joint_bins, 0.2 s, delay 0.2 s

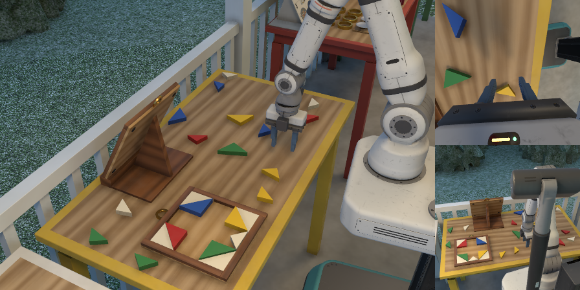R joints 7 19 143 2 18 86, 378 -35 77, 0 1 -100, -100 7 0, 49. Torso joints 505. Base. Camera 142 1140 960, 29 -75 -60, -94 -35 -1

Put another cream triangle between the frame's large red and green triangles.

155 131 122 133 132 95 114 128 128 128 128
